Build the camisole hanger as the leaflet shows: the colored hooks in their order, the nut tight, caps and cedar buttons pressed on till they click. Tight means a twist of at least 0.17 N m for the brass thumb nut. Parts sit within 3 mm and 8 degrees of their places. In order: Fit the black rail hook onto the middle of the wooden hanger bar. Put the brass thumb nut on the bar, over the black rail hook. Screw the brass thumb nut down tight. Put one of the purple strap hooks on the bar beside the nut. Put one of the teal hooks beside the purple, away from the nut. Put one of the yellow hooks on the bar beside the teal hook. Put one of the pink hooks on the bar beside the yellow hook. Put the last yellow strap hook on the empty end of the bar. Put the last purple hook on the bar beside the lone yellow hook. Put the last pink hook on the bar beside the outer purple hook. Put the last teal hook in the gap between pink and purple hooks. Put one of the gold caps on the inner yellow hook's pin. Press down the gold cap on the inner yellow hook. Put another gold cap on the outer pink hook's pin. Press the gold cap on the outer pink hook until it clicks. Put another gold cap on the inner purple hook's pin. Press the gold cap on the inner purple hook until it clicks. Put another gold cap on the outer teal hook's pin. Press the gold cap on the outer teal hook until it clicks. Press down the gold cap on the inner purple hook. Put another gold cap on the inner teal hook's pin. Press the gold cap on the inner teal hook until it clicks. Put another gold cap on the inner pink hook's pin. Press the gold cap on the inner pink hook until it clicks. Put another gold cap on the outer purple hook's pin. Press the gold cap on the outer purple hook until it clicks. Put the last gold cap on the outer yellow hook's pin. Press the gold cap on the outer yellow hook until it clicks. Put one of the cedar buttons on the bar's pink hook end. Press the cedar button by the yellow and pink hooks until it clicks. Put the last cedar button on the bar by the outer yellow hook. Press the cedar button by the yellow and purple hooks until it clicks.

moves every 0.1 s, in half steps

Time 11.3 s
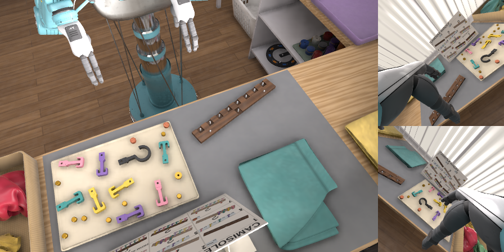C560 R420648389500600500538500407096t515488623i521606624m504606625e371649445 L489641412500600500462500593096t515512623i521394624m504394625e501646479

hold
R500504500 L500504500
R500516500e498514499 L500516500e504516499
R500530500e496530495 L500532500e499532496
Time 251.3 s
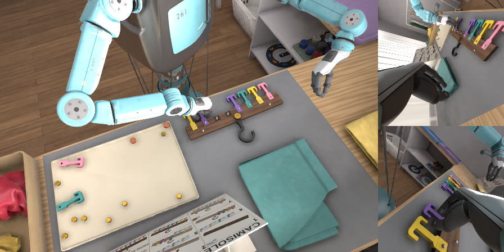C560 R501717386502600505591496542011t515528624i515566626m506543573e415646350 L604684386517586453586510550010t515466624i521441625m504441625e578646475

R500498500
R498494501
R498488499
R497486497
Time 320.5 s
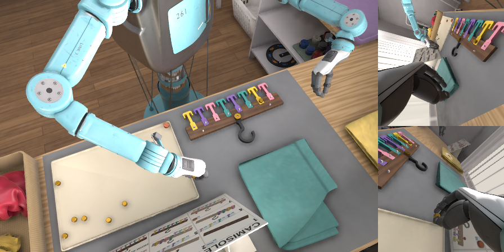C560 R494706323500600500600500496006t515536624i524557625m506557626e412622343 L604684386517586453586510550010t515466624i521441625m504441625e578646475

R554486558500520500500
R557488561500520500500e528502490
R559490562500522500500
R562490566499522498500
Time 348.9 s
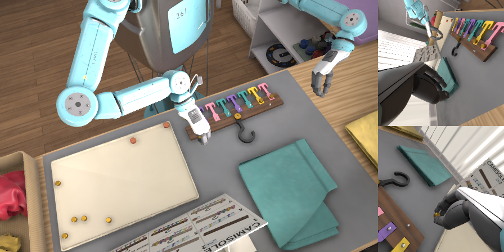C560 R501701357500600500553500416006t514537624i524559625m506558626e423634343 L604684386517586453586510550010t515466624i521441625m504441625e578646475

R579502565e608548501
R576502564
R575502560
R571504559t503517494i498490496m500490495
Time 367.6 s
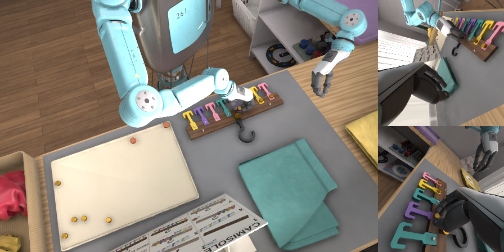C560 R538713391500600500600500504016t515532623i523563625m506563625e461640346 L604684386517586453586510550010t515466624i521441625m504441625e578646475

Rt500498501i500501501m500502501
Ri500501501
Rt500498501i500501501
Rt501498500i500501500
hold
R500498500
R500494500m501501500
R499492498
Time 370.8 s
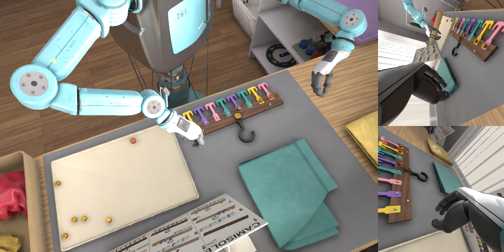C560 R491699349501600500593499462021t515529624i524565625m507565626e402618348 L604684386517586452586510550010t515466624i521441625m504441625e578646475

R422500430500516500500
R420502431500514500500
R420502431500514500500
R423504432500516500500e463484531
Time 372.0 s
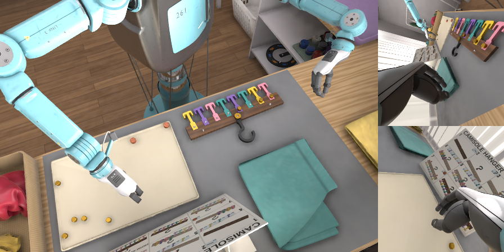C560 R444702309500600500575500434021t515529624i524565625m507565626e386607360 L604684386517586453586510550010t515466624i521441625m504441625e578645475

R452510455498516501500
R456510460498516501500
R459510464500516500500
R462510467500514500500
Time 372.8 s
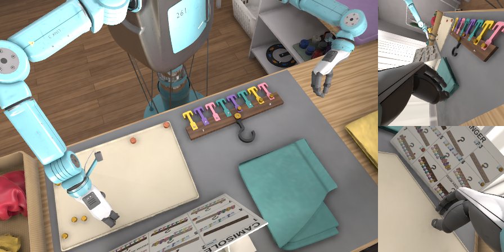C560 R427707293500600500557500418021t515529624i524565625m507565626e388610358 L604684386517586453586510550010t515466624i521441625m504441625e578645475

R484512486500508500500
R487510489498506501500
R491508490498504501500
R494508493
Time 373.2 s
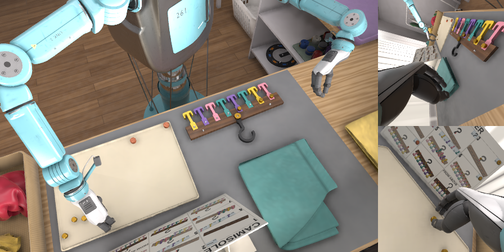C560 R424709291500600500553500415021t515529624i524565625m507565626e389611357 L604684386517586453586510550010t515466624i521441625m504441625e578645475

R496508495
R495508497
R498506499
R499504498
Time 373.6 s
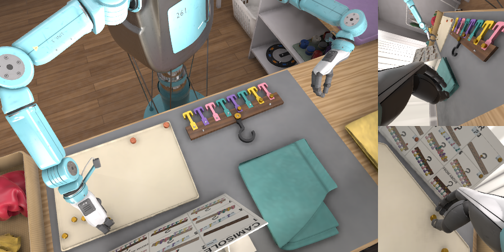C560 R424711290500600500553500415021t515529624i524565625m507565626e389613357 L604684386517586453586510550010t515466624i521441625m504441625e578645475

R500502500
hold
R498500501
hold
hold
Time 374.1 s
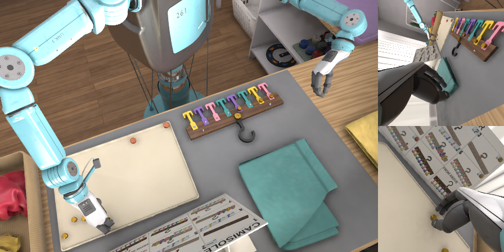C560 R423711290500600500553500415021t515529624i524565625m507565626e389613357 L604684386517586453586510550010t515466624i521441625m504441625e578645475

R500504500
R500510500
R501514498
R499516498
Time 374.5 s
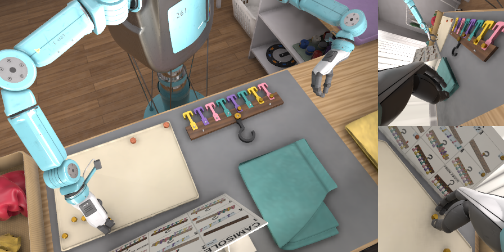C560 R423713290500600500553500415021t515529624i524565625m507565626e390614356 L604684386517586453586510550010t515466624i521441625m504441625e578645475

R500516500
R500514500
R499510498
hold
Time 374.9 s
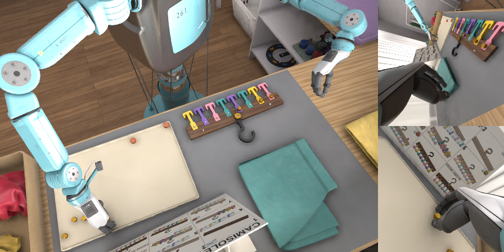C560 R424715290500600500553500415021t516529624i523565625m507565625e391616355 L604684386517586453586510550010t515466624i521441625m504441625e578645475

Rt500499500
Rt500501500i500498500m500497500
Rt500504500i500496500m500495500
Ri500495500m500495500
Ri500495500m500495500
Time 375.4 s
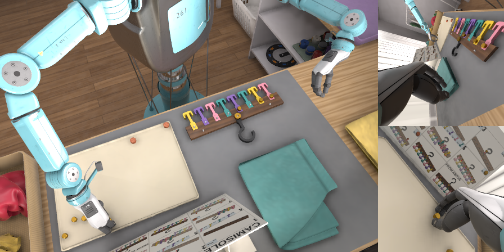C560 R424715289500600499553500415015t516531624i524562626m507561625e391616355 L604684386517586453586510550010t515466624i521441625m504441625e578645475

Rt499503501i500495500m500495500
Ri500494500m500495500
Rt499499500i500494500m500499500
Rt500504499i500497499m499497499
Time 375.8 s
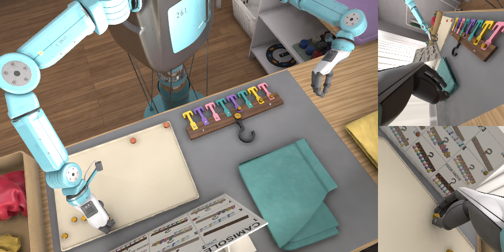C560 R424715289500600499553499415010t515532625i524558626m507557626e392616355 L604684386517586453586510550010t515466624i521441625m504441625e578645475

R499502502t501512496i499495497m499494497
Rt502519494i498493497m499492496
Rt502519493i498492497m500492496
Rt502518494i498491497
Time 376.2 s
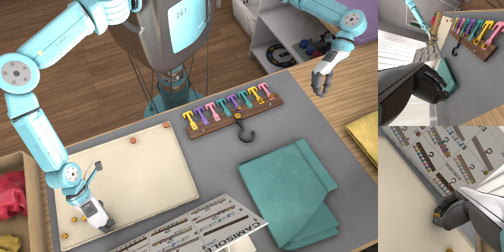C560 R423715290500600500553500415007t515535624i524558626m506555625e391616355 L604684386517586453586510550010t515466624i521441625m504441625e578645475

Ri498490496
hold
Rt501512496i498493497m499495497
Rm499495498
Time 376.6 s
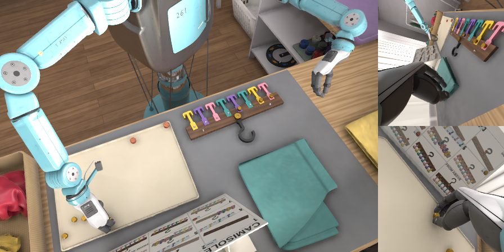C560 R423715290500600500553500415007t516535624i524558625m507555625e391616355 L604684386517586453586510550010t515466624i521441625m504441625e578645475

hold
hold
R500498500t501508498i499495499m500497499
Rt500504499i499496499m500498499
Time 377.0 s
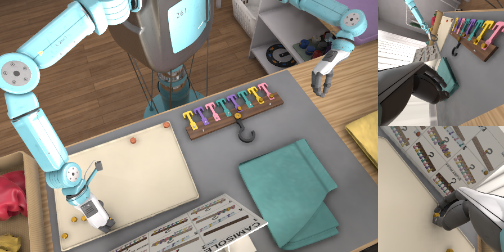C560 R423715290500600500553500415007t515535624i524558625m506555625e391616355 L604684386517586453586510550010t515466624i521441625m504441625e578645475

R501496502
R502494501m500498499
R505494503
R505492505
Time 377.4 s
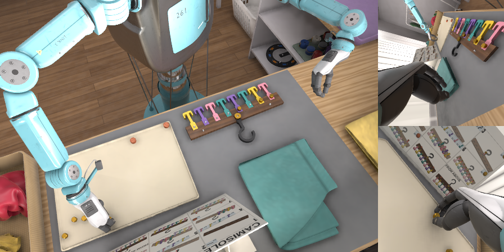C560 R424714290500600500553500415008t515534624i524558625m506555625e391615356 L604684386517586453586510550010t515466624i521441625m504441625e578645475

R506492507
R509492510
R513492511
R518492512
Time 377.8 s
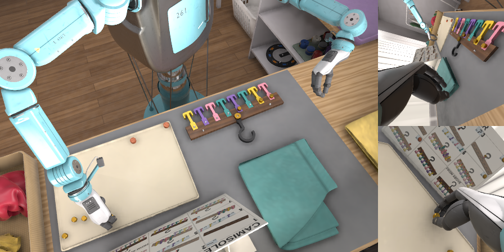C560 R425713292500600500554500416008t515534624i524558625m506555625e390613356 L604684386517586453586510550010t515466624i521441625m504441625e578645475

R518494514
R516496512500502500500 Le503504503
R514496513e495498504 Le506516507
R514498515e488506510 L498506501500500500500e511530509
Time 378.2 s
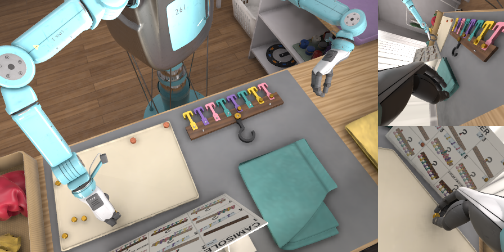C560 R429712295501600501554500416008t515534624i524558625m506555625e391610355 L604684386517586453586510550010t515466624i521441625m504441625e577642474

R524492518
R530492527
R535488530e489498511 L502492499e500498500
R536492533
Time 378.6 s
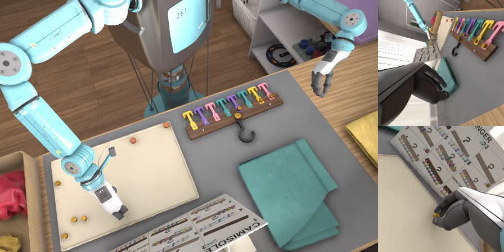C560 R434710298500600500553500415008t515534624i524558625m506555625e388611358 L604684385517586452586510550010t515466624i521441625m504441625e578645475

R541494536t501506498i499495498
R550492538
R550494544t501507498
R553492548
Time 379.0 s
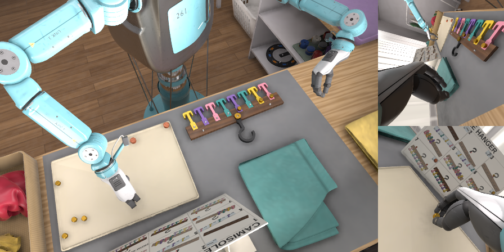C560 R445708308500600500553499415007t515534624i524558625m506555625e387612359 L604684386517586452586510550010t515466624i521441625m504441625e578645475

R558494550t501508498m500498499
R563494553
R565494554
R566494556
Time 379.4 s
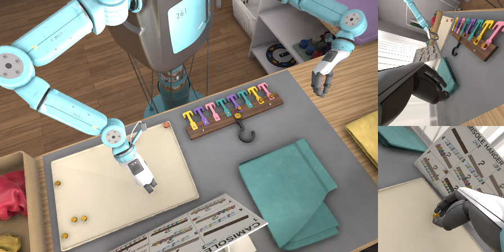C560 R458707319500600500553500415007t515535624i524558625m506555625e390613356 L604684385517586452586510550010t515466624i521441625m504441625e578645475

R569496560
R571496561
R574496562
R576496562
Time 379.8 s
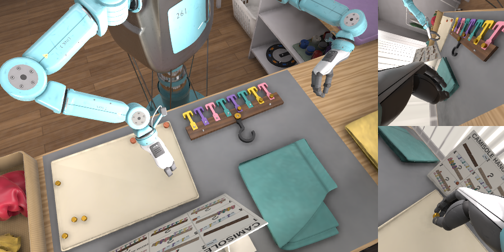C560 R473706331500600500553499415007t515535624i524558625m506555625e398617350 L604684385517586452586510550010t515466624i521441625m504441625e578645475

R576498564
R577498566e583526462
R577498568
R577498566 L500500500
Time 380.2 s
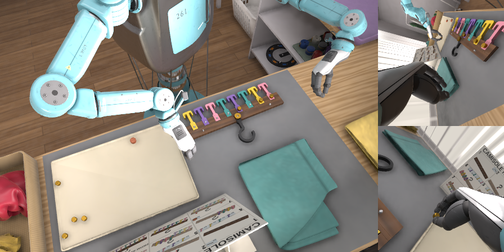C560 R489705345500600500553499415007t515535624i524558625m506555625e415623342 L604684385517586452586510550010t515466624i521441625m504441625e578646475

R575498566
R574498562
R572500563
R572500563
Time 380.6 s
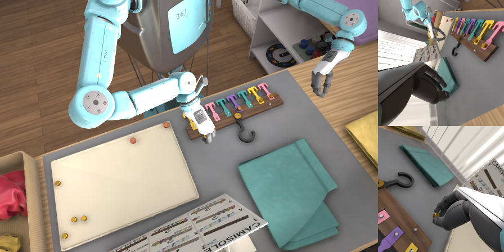C560 R505705359500600500553500415007t515535624i524558625m506555625e436631340 L604684385517586452586510550010t515466624i521441625m504441625e578646475

R571500561
R568502558e595526519
R565502554
R563502553
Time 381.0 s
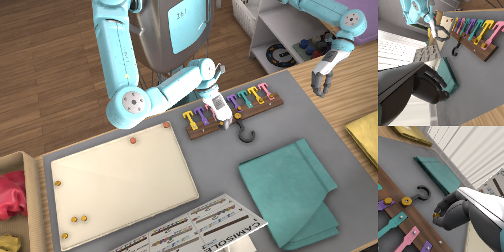C560 R520705371500600500553500415007t515535624i524558625m506555625e456637343 L604684385517586452586510550010t515466624i521441625m504441625e578646475

R558504550
R553504549e567514533
R550504544
R549504540
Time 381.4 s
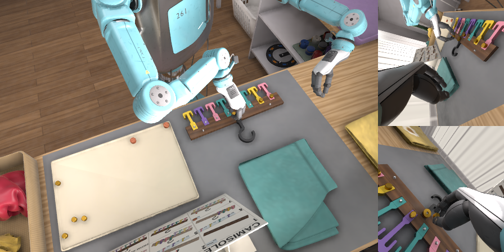C560 R531706380500600500553500415007t515535624i524558625m506555625e471641350 L604684385517586452586510550010t515466624i521441625m504441625e578645475

R543506536
R540506532
R535506530
R530504527e534502524
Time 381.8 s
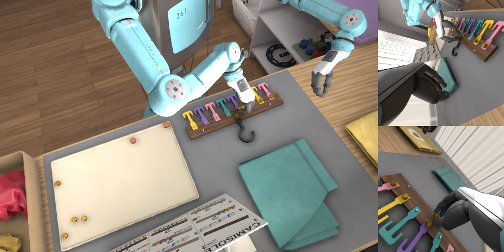C560 R541707389500600500553500415007t515535624i524558625m506555625e480644357 L604684385517586452586510550010t515466624i521441625m504441625e578646475

R525506524
R524506520
R520506519
R517504516
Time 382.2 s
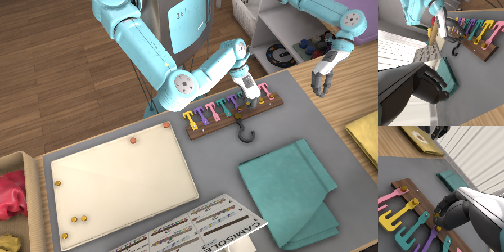C560 R546709393500600500553500415007t515535624i524558625m506555625e485644361 L604684385517586452586510550010t515466624i521441625m504441625e578646475

R514504513
R513506509
R510506506
R505506505
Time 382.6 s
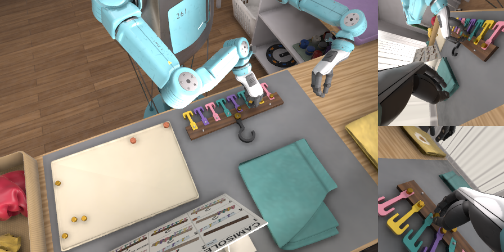C560 R549710395500600500553500415007t515535624i524558625m506555625e487645364 L604684385517586452586510550010t515466624i521441625m504441625e578646475

R503506503
R503504503
R502504501
R501504502
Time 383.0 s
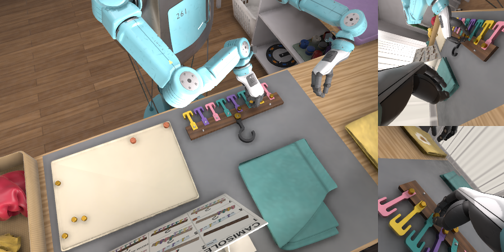C560 R550711396500600500553500415007t515535624i524558625m506555625e488646365 L604684385517586452586510550010t515466624i521441625m504441625e578646475

hold
hold
hold
R499502498
R498506499
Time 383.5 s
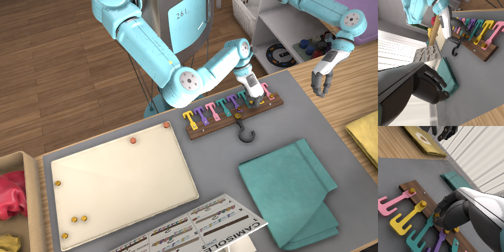C560 R549711396500600500553500415007t515535624i524558625m506555625e488646365 L604684385517586452586510550010t515466624i521441625m504441625e578646475

R498508501
R500506500
R500504500
R500504500
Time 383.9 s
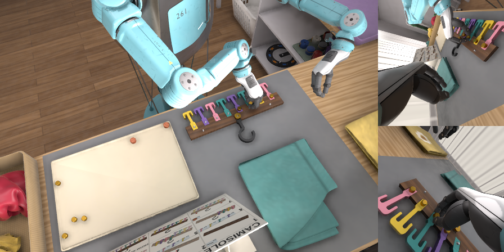C560 R549713396500600500553500415007t515535624i524558625m506555625e487647365 L604684385517586452586510550010t515466624i521441625m504441625e578646475

hold
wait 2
Rt501504499i499497499m500499500
Rt500499500i500499500m500499500
Ri500501500m500501500
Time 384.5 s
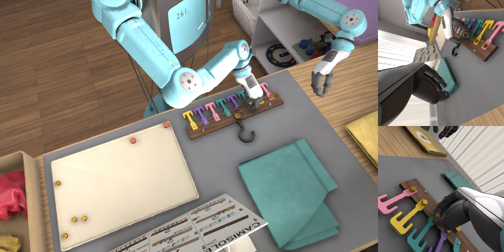C560 R549713396500600500553500415008t515534624i524558625m506555625e487647365 L604684385517586452586510550010t515466624i521441625m504441625e578646475

Rt500498500i500502500m500502500
Rt500498500i500503500m500503500
Rt500498500m500503500
hold
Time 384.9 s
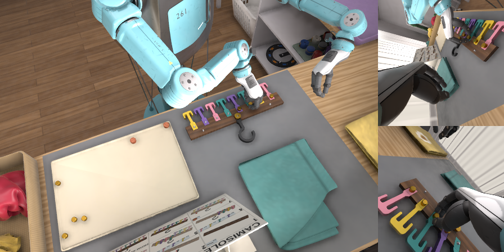C560 R549713396500600500553500415013t515532624i524561625m506558625e487647365 L604684385517586452586510550010t515466624i521441625m504441625e578646475

Rm500504500
R500498500
R502492499
R502488499
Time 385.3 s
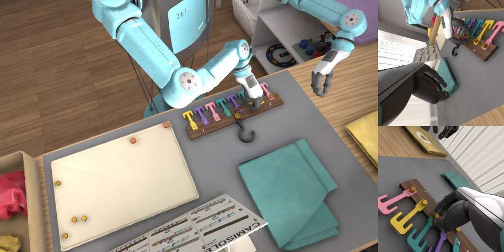C560 R549712396500600500553500415016t515531624i524562626m506562625e487647365 L604684385517586452586510550010t515466624i521441625m504441625e578646475

R500488500
R500490500
hold
hold
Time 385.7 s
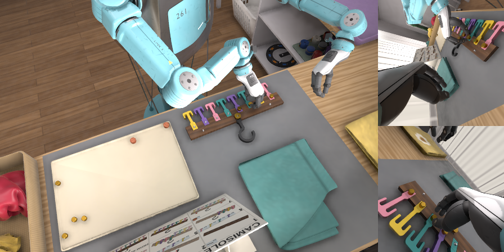C560 R550710396500600500553500415016t515531624i524562626m506562625e487646364 L604684385517586452586510550010t515466624i521441625m504441625e578646475

Rt500503500i500497500m500497500
Rt500505500i500494500m500495500
Rm500495500
Rt500504500i500494500m500495500
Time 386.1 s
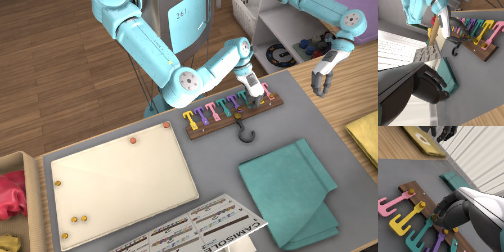C560 R550710396500600500553500415006t515536624i524556626m506557625e487646364 L604684385517586452586510550010t515466624i521441625m504441625e578646475

Rt500504500i500494500m500495500
Rt500504500i500495500m500495500
Rt500504500m500495500
R500504500t500504500
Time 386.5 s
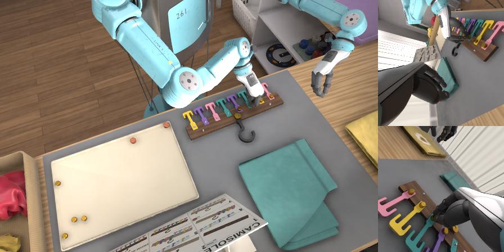C560 R550710396500600500553500415000t515540624i524551626m506551626e487646364 L604684385517586452586510550010t515466624i521441625m504441625e578646475

R500508500t500501499i499498499m500499499
R500510500t500507497i498495498m500496497e502498501
R501510502t501514495i498493497m499493497
R501512502t502519493i497491496m499491496
